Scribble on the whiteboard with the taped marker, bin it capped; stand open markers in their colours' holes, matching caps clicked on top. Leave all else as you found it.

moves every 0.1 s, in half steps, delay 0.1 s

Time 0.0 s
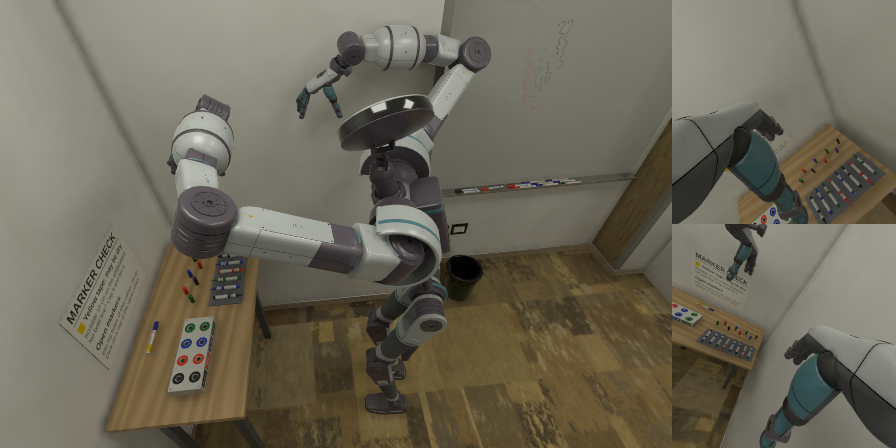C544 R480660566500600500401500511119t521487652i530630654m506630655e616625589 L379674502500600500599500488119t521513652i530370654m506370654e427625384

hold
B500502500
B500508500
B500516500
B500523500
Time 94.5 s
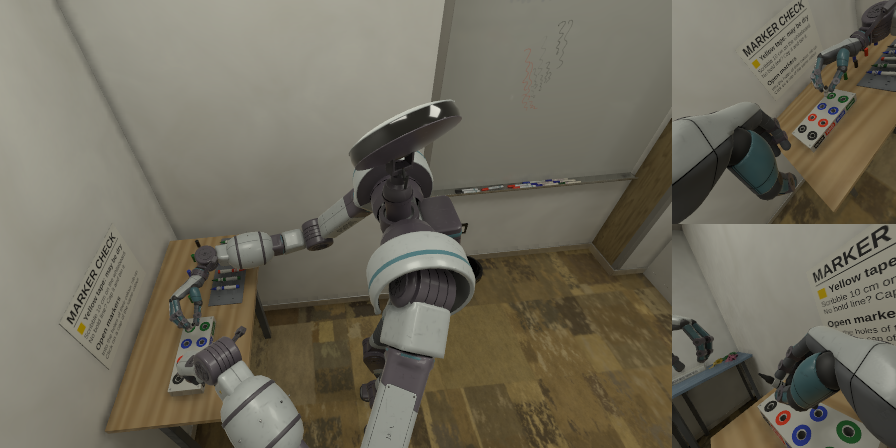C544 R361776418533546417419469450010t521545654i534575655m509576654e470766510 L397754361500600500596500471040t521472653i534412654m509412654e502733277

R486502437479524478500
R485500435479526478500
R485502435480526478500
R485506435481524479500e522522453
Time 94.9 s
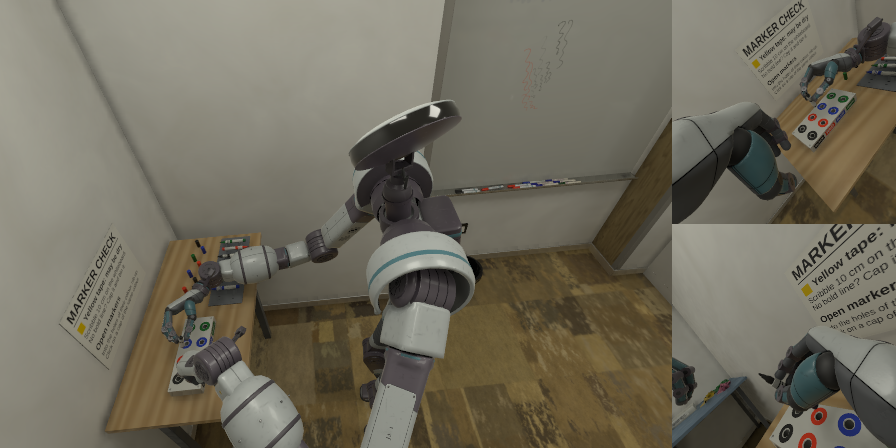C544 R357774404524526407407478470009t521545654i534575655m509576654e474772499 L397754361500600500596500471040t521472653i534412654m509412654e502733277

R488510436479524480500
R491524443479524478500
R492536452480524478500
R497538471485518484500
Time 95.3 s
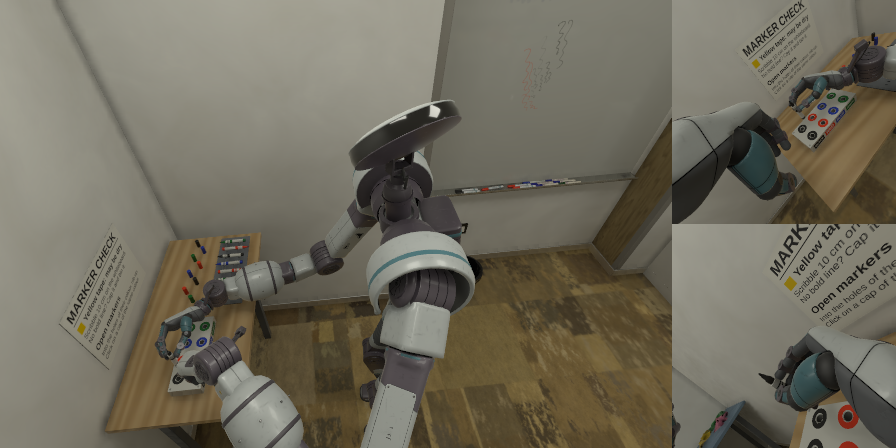C544 R353776391511508401401491489009t521545654i534575655m509576654e479776488 L397754361500600500596500471040t521472653i534412654m509412654e502733277

R502532489490512491500
R502518499496508495500
hold
hold
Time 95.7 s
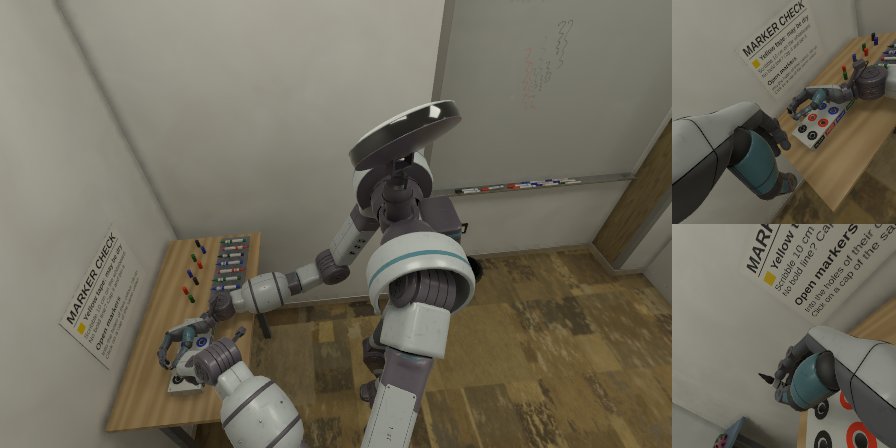C544 R352782387501500400400500499009t521545654i534575655m509576654e485779480 L397754361500600500596500471040t521472653i534412654m509412654e502733277

hold
R495508498499500496500
R491512495495500493500
R494512496
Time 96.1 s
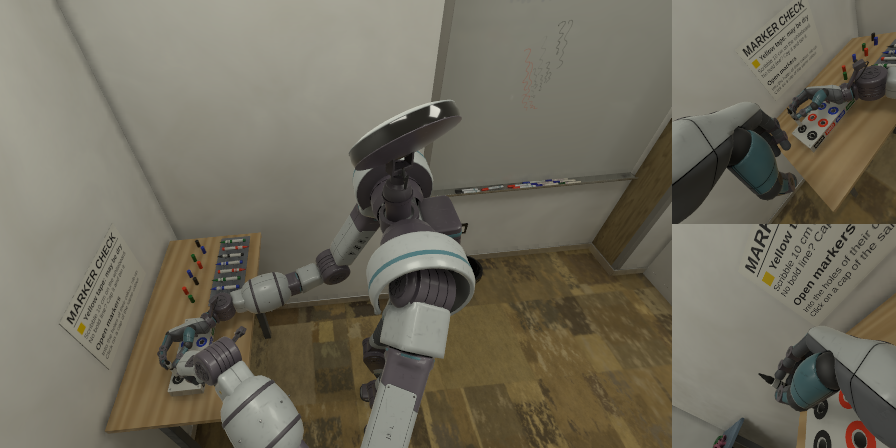C544 R352782387501499400400501499009t521545654i534575655m509576654e484779480 L397754361500600500596500471040t521472653i534412654m509412654e502733277

R497510499
R500508500
R500508500
R500512500
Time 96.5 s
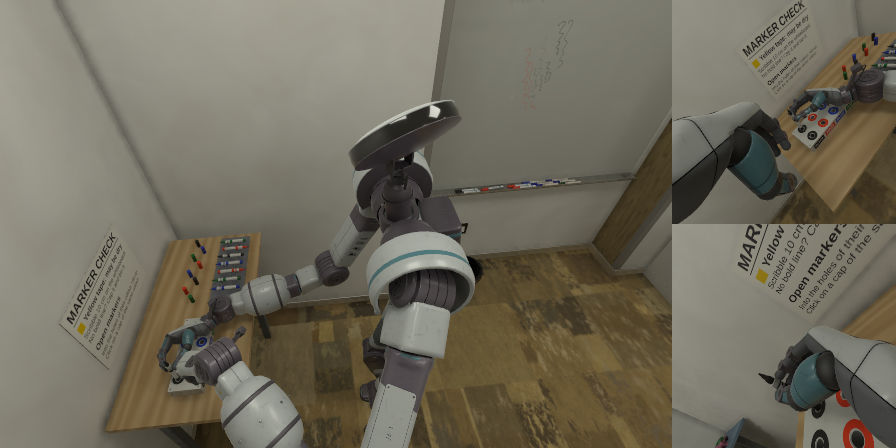C544 R351785386501498400400503499009t521545654i534575655m509576654e484779478 L397754361500600500596500471040t521472653i534412654m509412654e502733277

R500514500
R500518500
R500522500502500499500
R500524500508500499500
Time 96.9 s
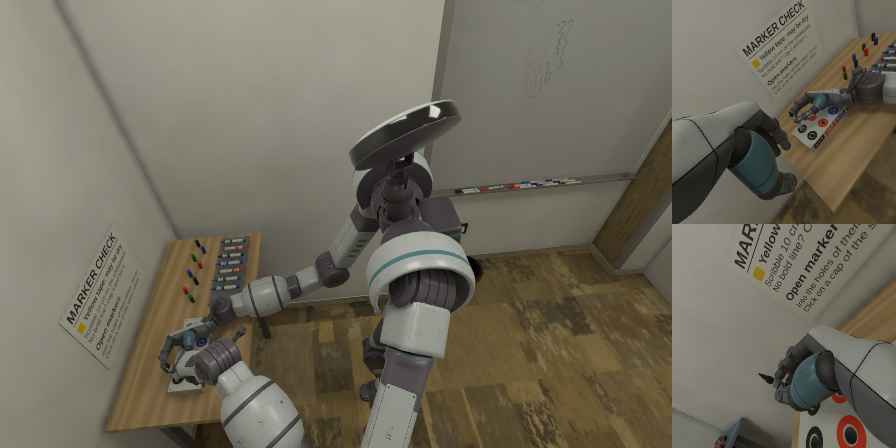C544 R351788386501498400400503499009t521545654i534575655m509576654e484779477 L397754361500600500596500471040t521472653i534412654m509412654e502733277

R500522500515500500500
R500518500515500500500
R501514502511500500500
R500508500t502508498m500497499
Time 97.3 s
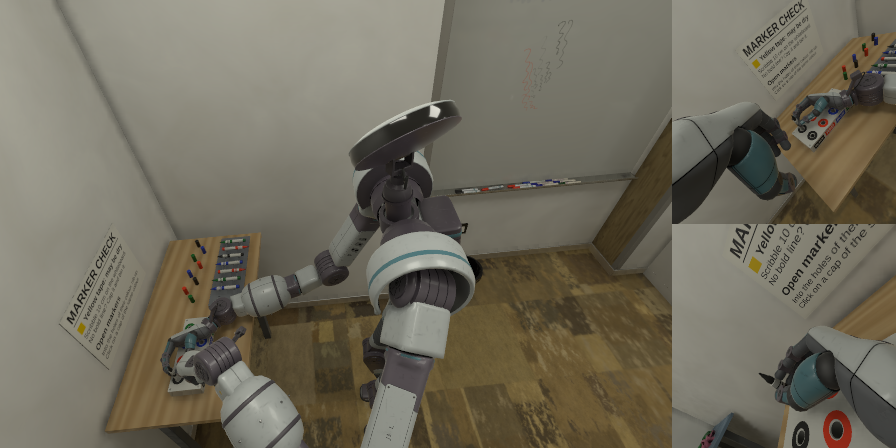C544 R351793386501506400400503499008t521546653i534575655m509575654e483779479 L397754361500600500596500471040t521472653i534412654m509412654e502733277

Rt501505499i499496499m500498500
hold
hold
Rt501504499i500497499
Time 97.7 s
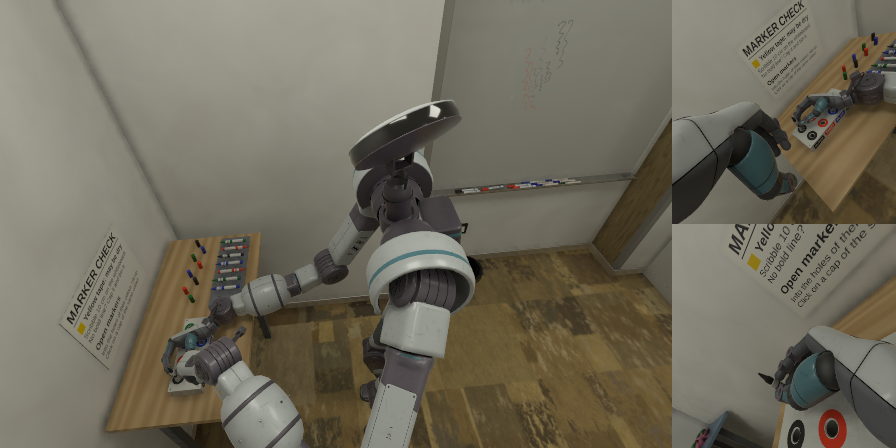C544 R351794387501508400400503500007t521547653i533574655m509574654e483778480 L397754361500600500596500471040t521472653i534412654m509412654e502733277

Rt500501500i500499500m500499500
Rt500499500i500501500m500501500
R502500499
Rt500499500i500502500m500502500
Rt500499500m500502500
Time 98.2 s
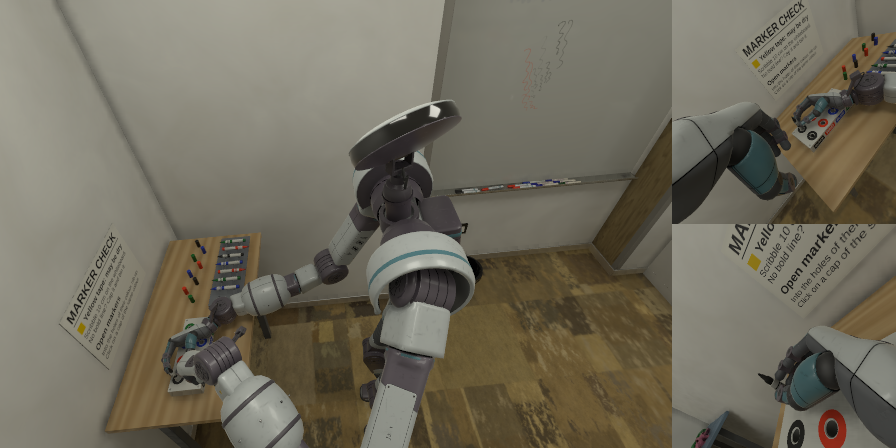C544 R351794387501508400400503500009t521546654i534575655m509575654e483778480 L397754361500600500596500471040t521472653i534412654m509412654e502733277

R499500498t500497500i500504500m500504500
Rt500490500i500506500m500508500
Rt500488500i500508500m500510500
Ri500505500m500506501
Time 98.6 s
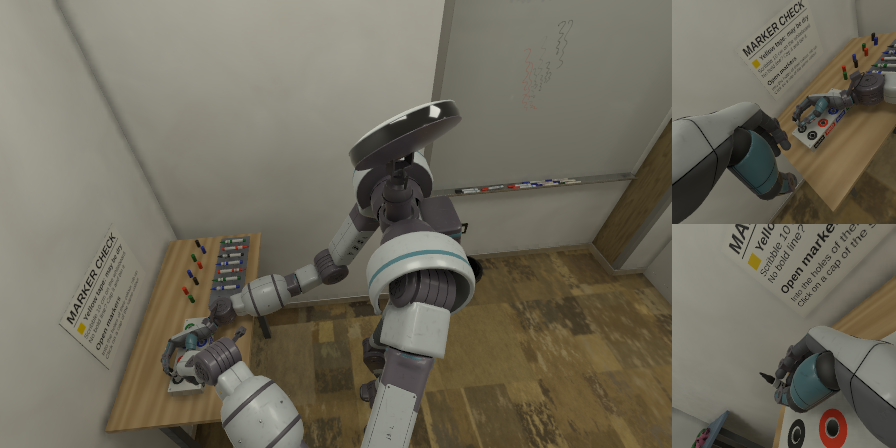C544 R351794387501508400400503499016t521542654i534579655m509579654e483778480 L397754361500600500596500471040t521472653i534412654m509412654e502733277

Ri500502500
Rm500498500
Ri500499500
hold
R500498504
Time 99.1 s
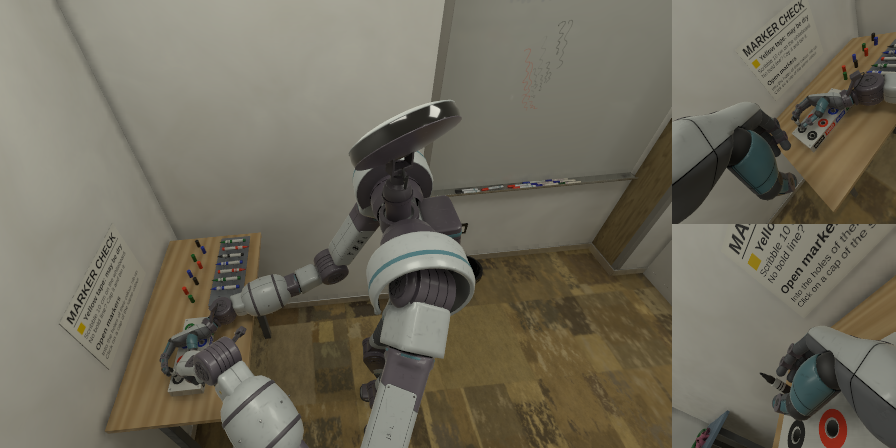C544 R351794387501508400400503499030t521533654i534584655m509584655e483778480 L397754361500600500596500471040t521472653i534412654m509412654e502733277

R500482517
R500464534501500497500e498496555
R502456566506502489500e496488598
R505460595511504483500e496478628
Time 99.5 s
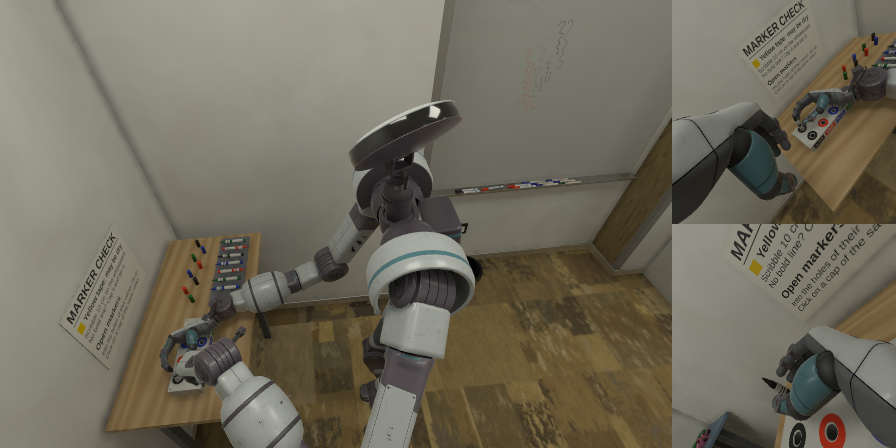C544 R351790390501509400400504500030t521533654i534583655m509583654e483778486 L397754360500600500596500471040t521472653i534412654m509412654e502733277

R507470611514504480500e501470635
R510482612517506476500e505466623
R509486610518510476500
R509488610520510475500
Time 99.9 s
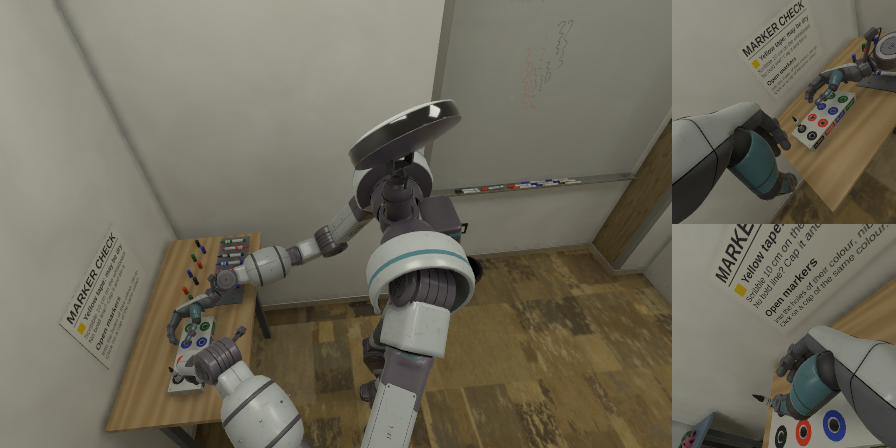C544 R353784413498519402402518505030t521533654i534583655m509583654e483772513 L397754361500600500596500471040t521472653i534412654m509412654e502733277

R509492610520512475500
R509490610523514476500
R509490610523514476500
R509488610525516477500
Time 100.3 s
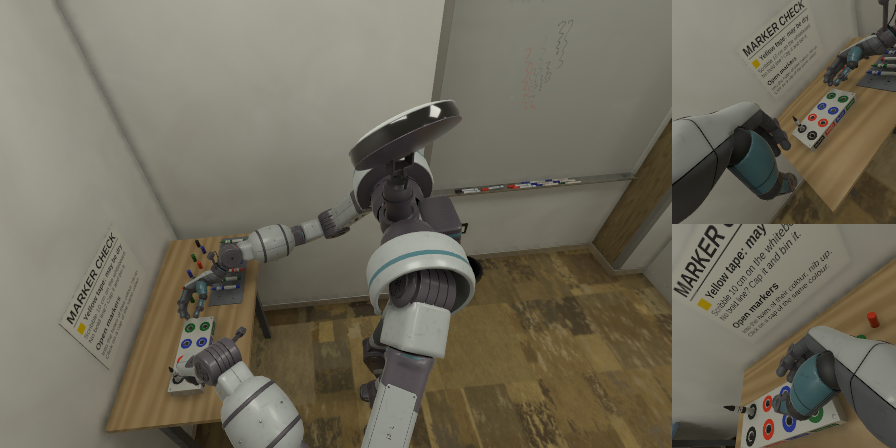C544 R354783437494535407408534519030t521533654i534583655m509583654e487766532 L397754361500600500596500471040t521472653i534412654m509412654e502733277

R509492606525518477500
R508490602526518479500
R506490598528518478500
R505490595528520478500
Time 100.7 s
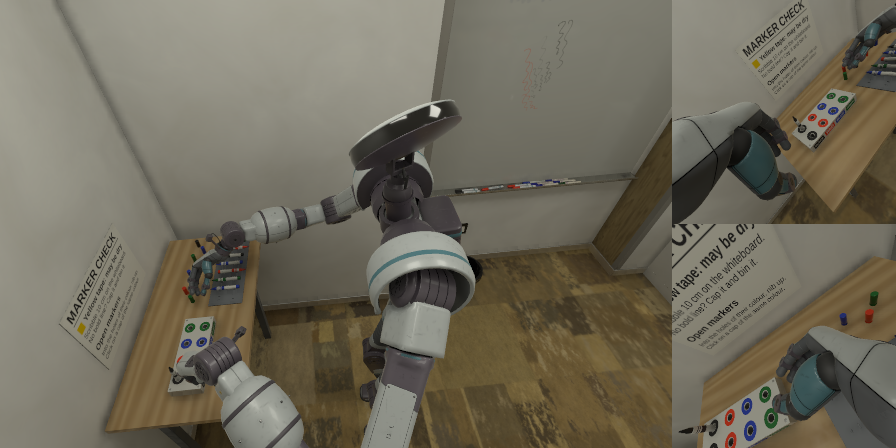C544 R356782461488553416418543538030t521533654i534583655m509583654e489758544 L397754361500600500596500471040t521472653i534412654m509412654e502733277

R506492592527520481500
R508492587527518481500e486460536
R508490585529520480500
R505492584529520482500
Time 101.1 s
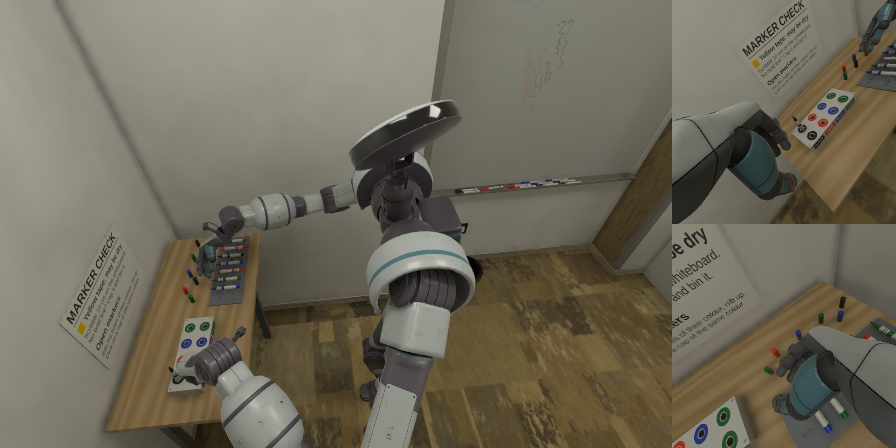C544 R358781482485570430432544559030t521533654i534583655m509583654e488751553 L397754361500600500596500471040t521472653i534412654m509412654e502733277

R505496580529520482500
R506494577529520482500
R505494573528520483500
R504496571528522483500e471472507
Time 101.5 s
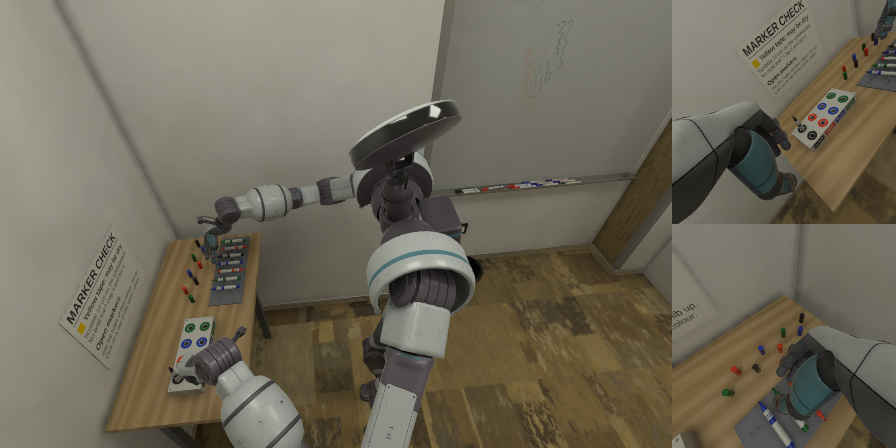C544 R359780501485585449448537577030t521533654i534583655m509583654e484744557 L397754361500600500596500471040t521472653i534412654m509412654e502733277

R504496571529522482500
R504496569529520482500
R502500566529520482500
R503508563529522482500
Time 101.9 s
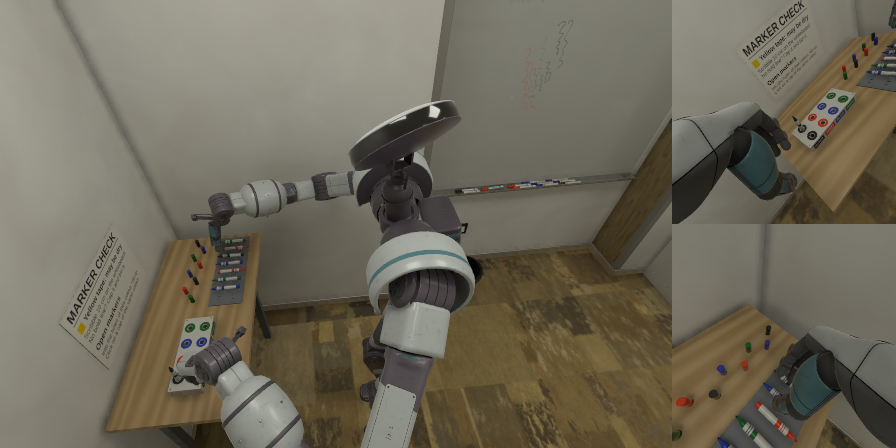C544 R360779518488595471466524591030t521533654i534583655m509583654e479739558 L397754361500600500596500471040t521472653i534412654m509412654e502733277

R502522555530522484500
R502536542528520485500
R500538522523516487500
R499532503515510490500
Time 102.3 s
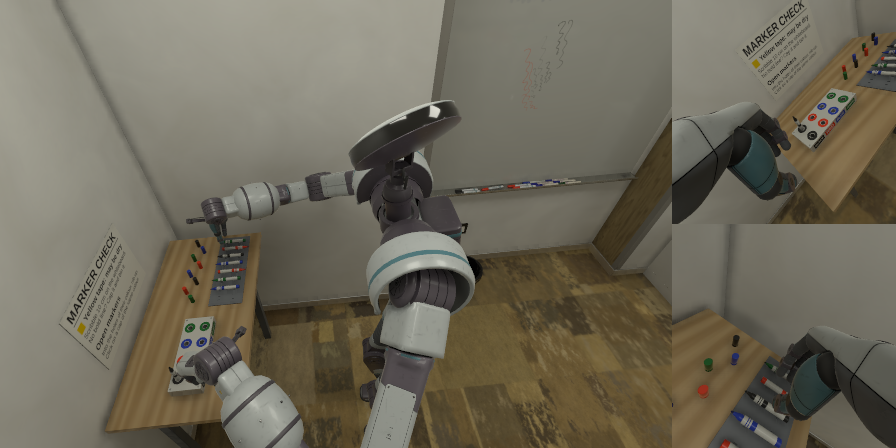C544 R361783531496600493484507598030t521533654i534583655m509583654e473737555 L397754361500600500596500471040t521472653i534412654m509412654e502733277

R498518494
R500506496
hold
R502502499500500500500
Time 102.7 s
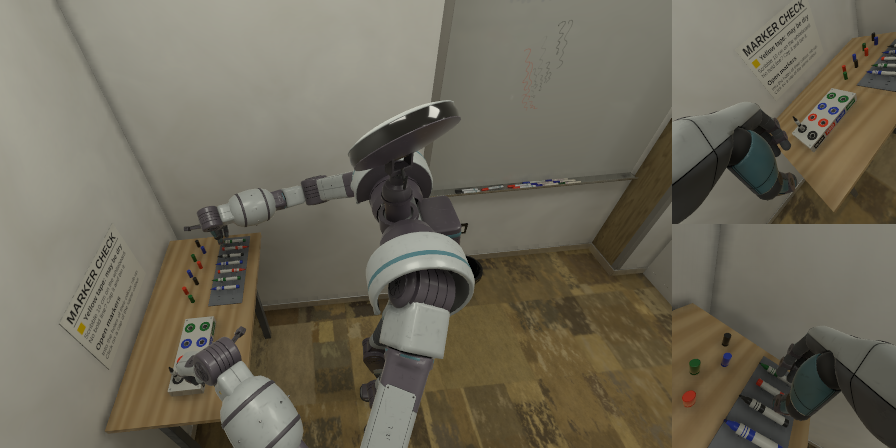C544 R361787532500600500489500599030t521533654i534583655m509583654e469738551 L397754361500600500596500471040t521472653i534412654m509412654e502733277

R499508498t500502500i500498500m500498500
R497530488500502500500t501504499i500498499m500499499e496506489
R498556477500504500500t501507498i500496499m500497499e493516477
R497570475500506500500t500501500i500499500m500499500
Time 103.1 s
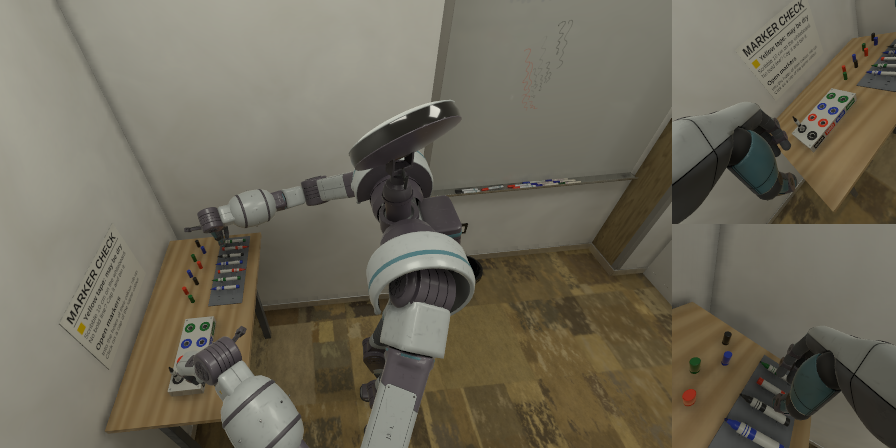C544 R361789531500600500489500599027t521534653i534582655m509582654e469739550 L397754361500600500596500471040t521472653i534412654m509412654e502733277

R499574481
R498562490
R501550497t500499500i500501500
R503534501
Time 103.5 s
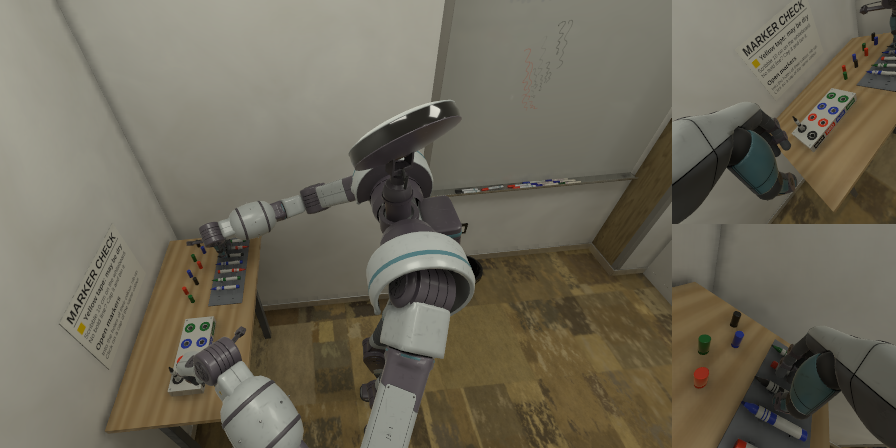C544 R360804527500600500492500600025t521535653i534581655m509581654e469745544 L397754361500600500596500471040t521472653i534412654m509412654e502733277

R501522502
R497510499
hold
hold
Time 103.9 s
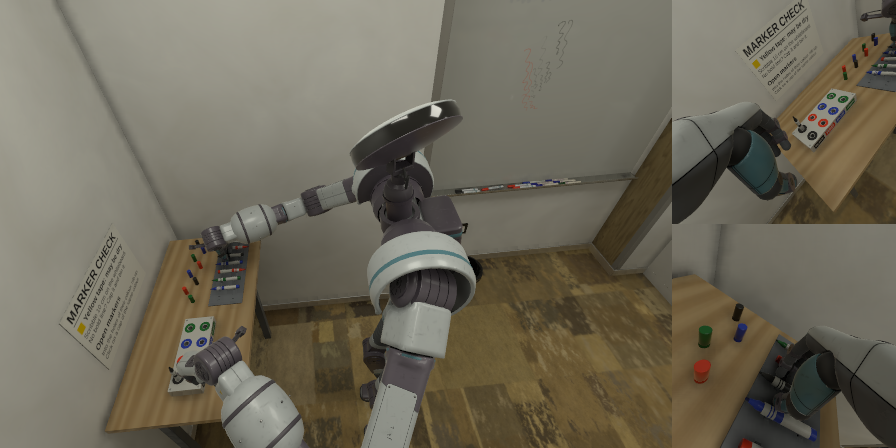C544 R360809527500600500492500600025t520535653i534581655m509581654e469746543 L397754361500600500596500471040t521472653i534412654m509412654e502733277

R500508500t501499501m500501501
Rt501500501i500498500m500499501
Rt501504500i500495500m500496500
Rt501505500m500495500
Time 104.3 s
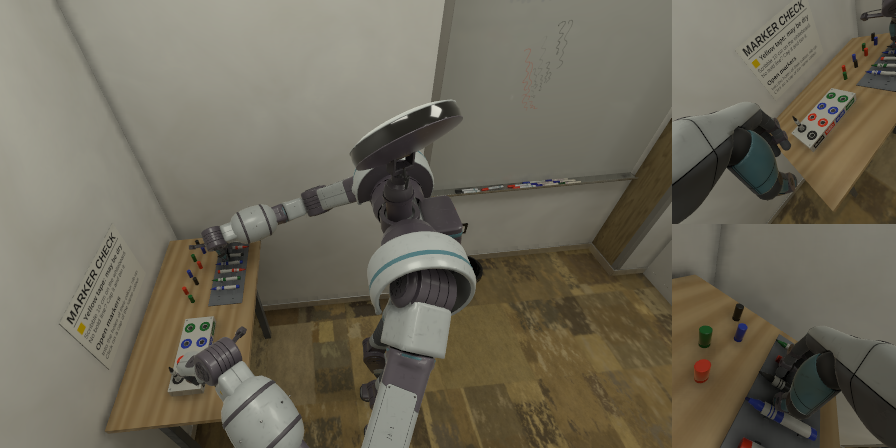C544 R360809527499600499492501600024t520536653i534581655m509581655e469746543 L397754361500600500596500471040t521472653i534412654m509412654e502733277

Rt501505500i500495500m500494500
Rt501506500i500501500m500500499
R500510500t501506500i500501500
Rt501507500
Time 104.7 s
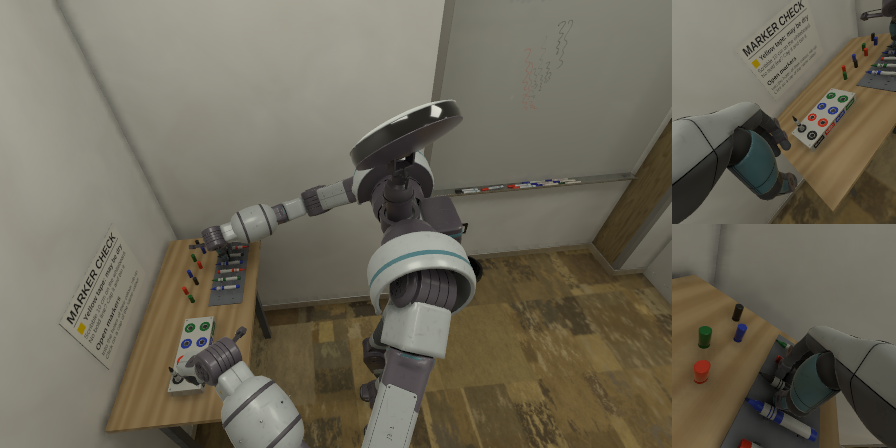C544 R360809527499600499492501600019t521539654i534578655m509578655e469746543 L397754361500600500596500471040t521472653i534412654m509412654e502733277

Rt501507499
Rt501508499
Rt501508499m500500501
hold
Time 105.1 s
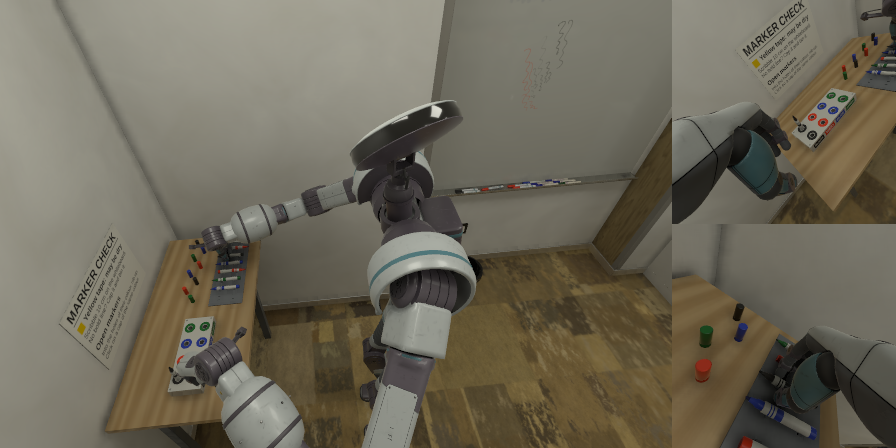C544 R360809527499600499492501600016t521543654i534580655m509580654e470746543 L397754360500600500596500471040t521472653i534412654m509412654e502733277

R500508504t500507499
Rt500507499m500500499
Rt500504498i499497499m500497499
R501508502t501510496i499494498m499494498
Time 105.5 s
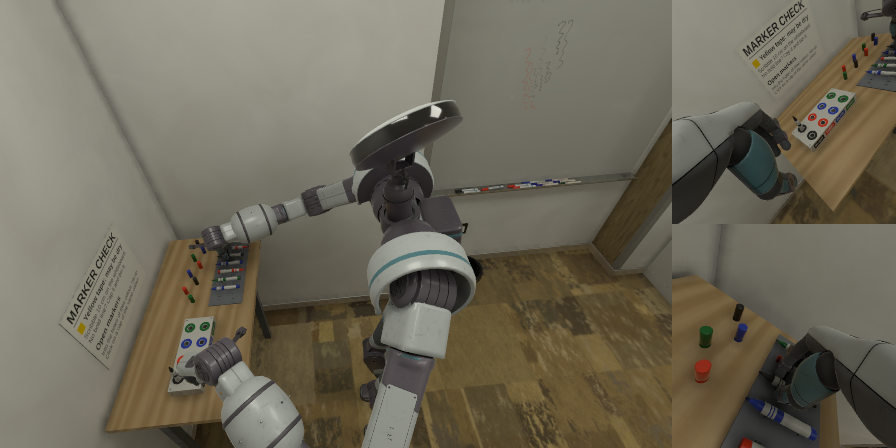C544 R360809527499600499492501600013t521546654i534580655m509580655e469746543 L397754361500600500596500471040t521472653i534412654m509412654e502733277

Rt502516494i499491497m499492497
Rt502517494m499492497
R501504502i499492498
R501500502
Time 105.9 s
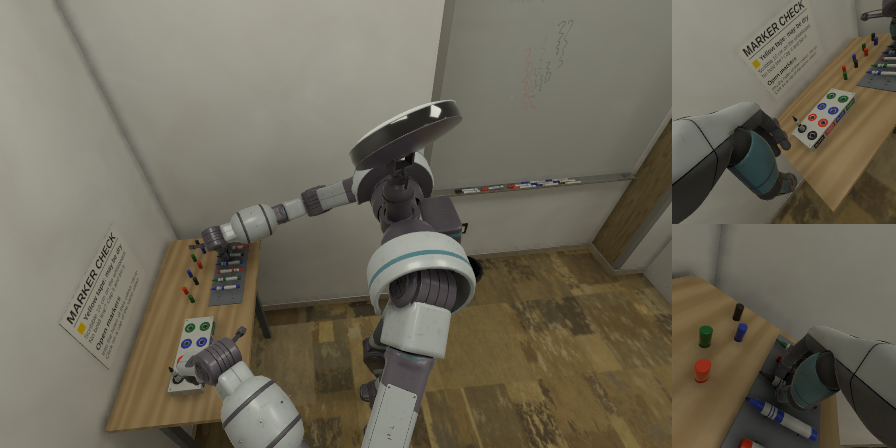C544 R360809527499600499492501600009t521548653i534578654m509578654e470746543 L397754361500600500596500471040t521472653i534412654m509412654e502733277

R501494502
R500486500
R500478500e494488507
R500476500e495488509
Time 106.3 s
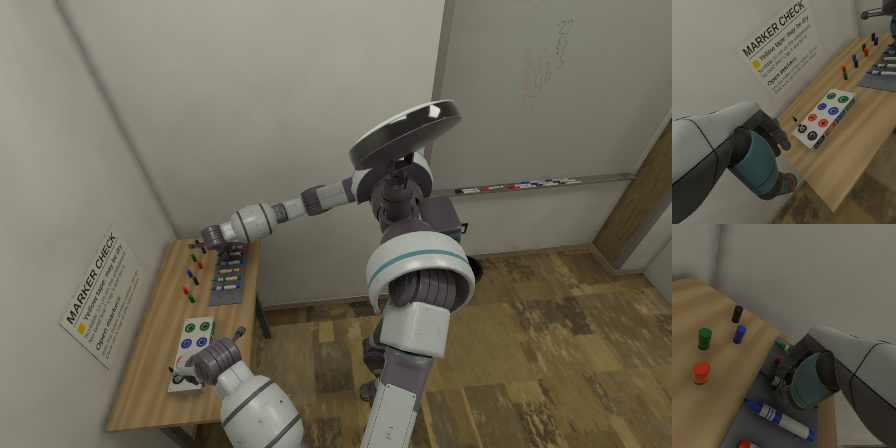C544 R360807527500600499492500600009t521548653i534577654m509578654e470746544 L397754361500600500596500471040t521472653i534412654m509412654e502733277

R501484502
hold
hold
hold
hold
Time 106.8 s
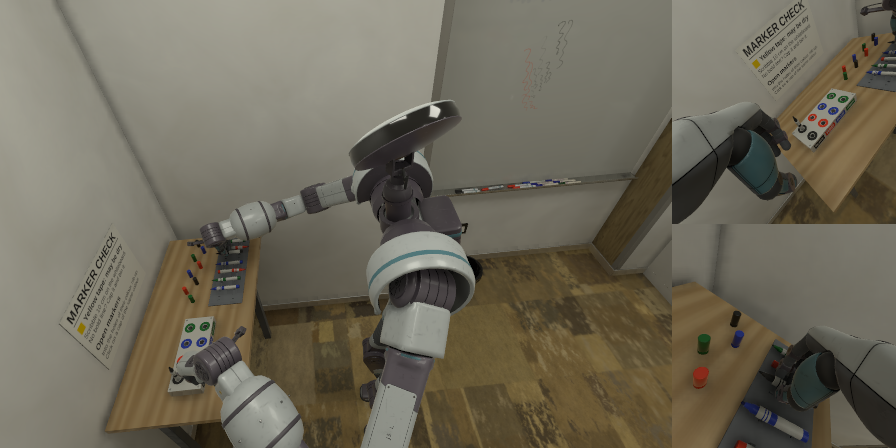C544 R360804528500600500492500600009t521548653i534577654m509578654e469744545 L397754361500600500596500471040t521472653i534412654m509412654e502733277

hold
hold
R500504500
hold
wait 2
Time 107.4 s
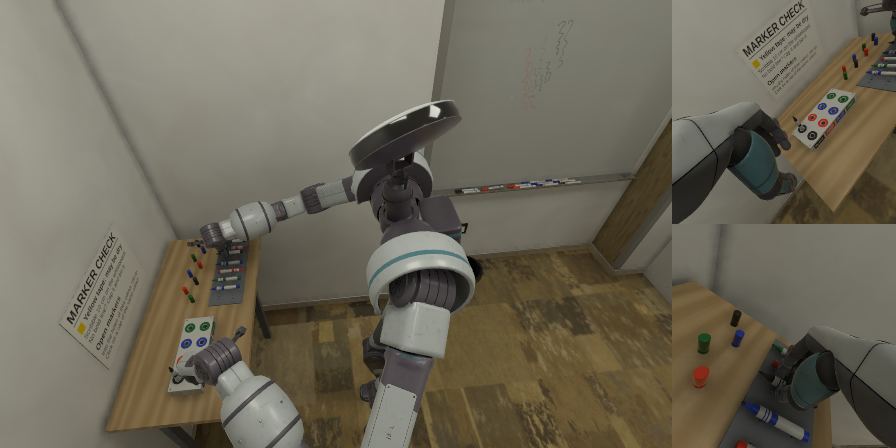C544 R360804527500600500492500600009t521548653i534577654m509578654e469744545 L397754361500600500596500471040t521472653i534412654m509412654e502733277

R503478501496496500500t502514495m500494498
R501454502487492501500t502512496i499494498m500495498
R500438504480486504500t502511497
R503438501474478504500t502510497i499495499m500496499
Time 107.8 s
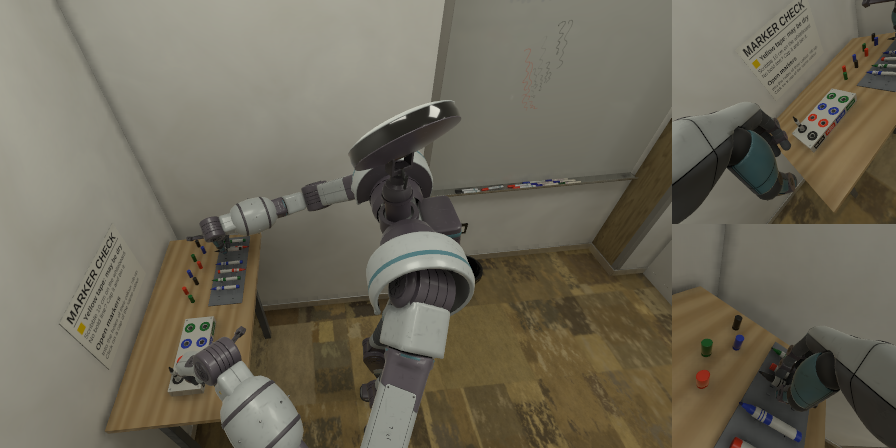C544 R360798527499600494488506599009t521548653i534577654m509578654e470743547 L397754361500600500596500471040t521472653i534412654m509412654e502733277

R503438490470476505500t501509497e526476546
R500442478468476506500i499496499e523478538
R501454463468476506500
R502464450468476506500t501508498
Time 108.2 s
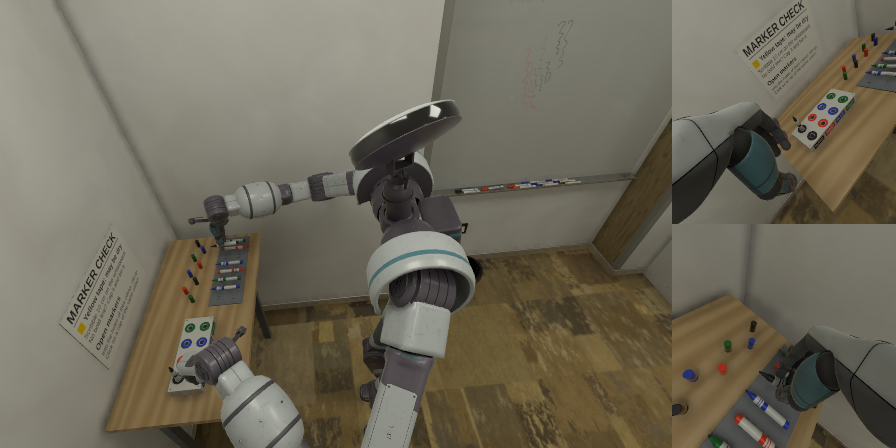C544 R361785523498596472470526592010t521547653i533578655m509578655e476738556 L397754361500600500596500471040t521472653i534412654m509412654e502733277

R500476440468476506500
R500486434469476508500i500496499
R500494429469478508500m499497499
R501496426468478511500
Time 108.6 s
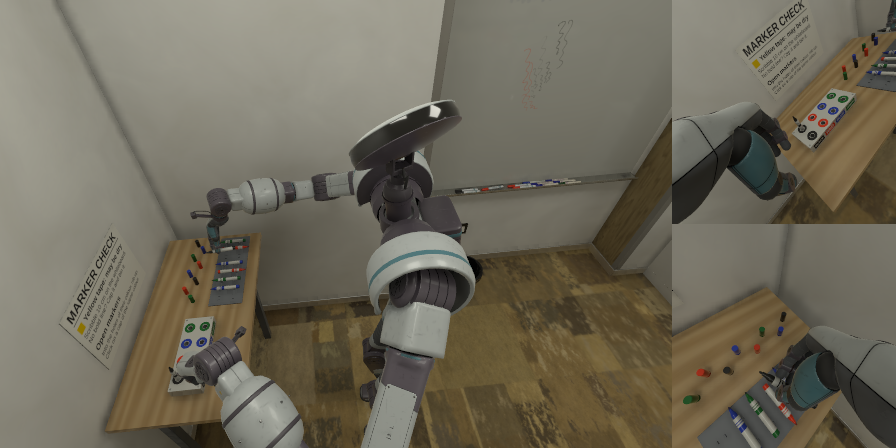C544 R361780509501587452453543577010t521547653i533578654m509578655e479740558 L397754361500600500596500471040t521472653i534412654m509412654e502733277

R502500424468478511500
R502500422468478512500e515526488
R500500418469478514500e515528483
R501500414469478514500e514532475
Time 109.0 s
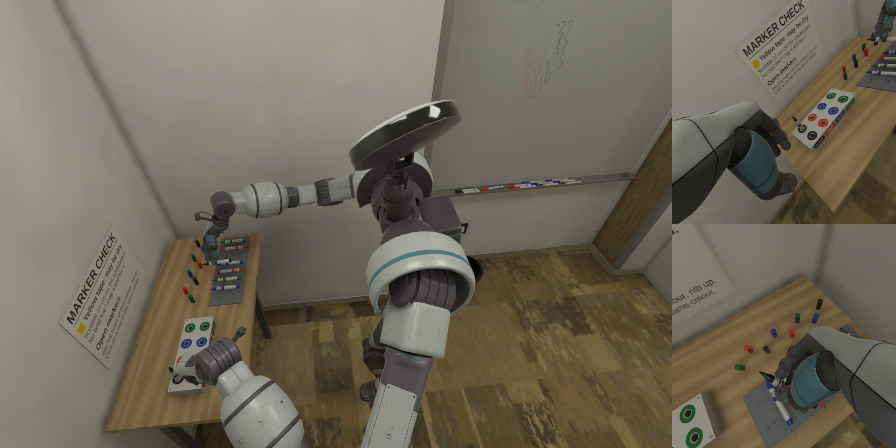C544 R362779492504575434438554557010t521547653i534578655m509578655e482745555 L397754361500600500596500471040t521472653i534412654m509412654e502733277

R501500409469480514500e514536469
R502502407468482517500
R503504404468482517500
R502502400469482519500
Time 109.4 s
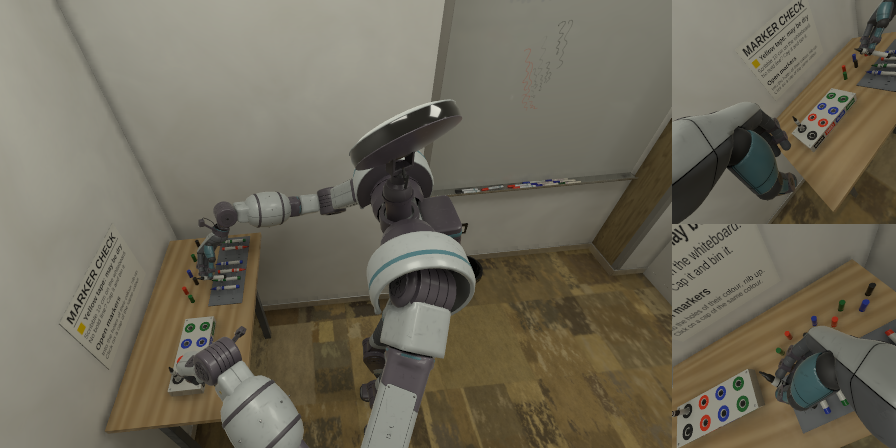C544 R362778471508559420424556534010t521547653i534578655m509578655e484752549 L397754361500600500596500471040t521472653i534412654m509412654e502733277

R502500394469484521500
R503502392470486522500
R504500389470490522500
R503500387470490522500
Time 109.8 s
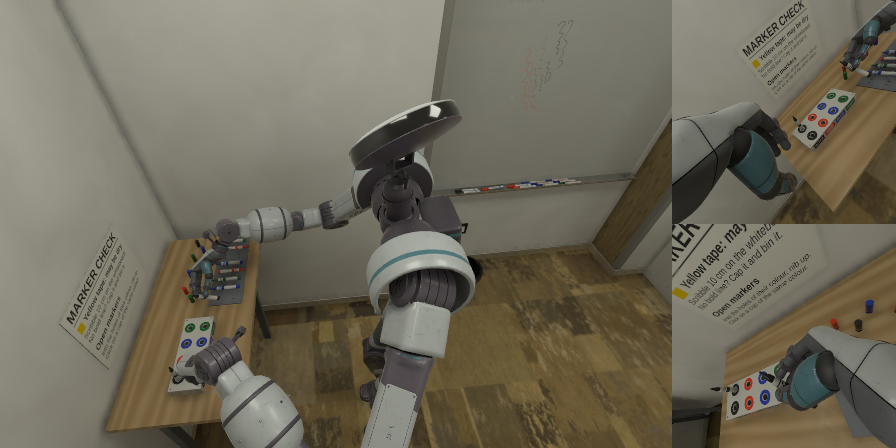C544 R363777448511542410414549512010t521547653i534578655m509578655e486762538 L397754361500600500596500471040t521472653i534412654m509412654e502733277

R502500385473492524500
R505502386473496525500
R505502386475498525500
R504500385475500525500
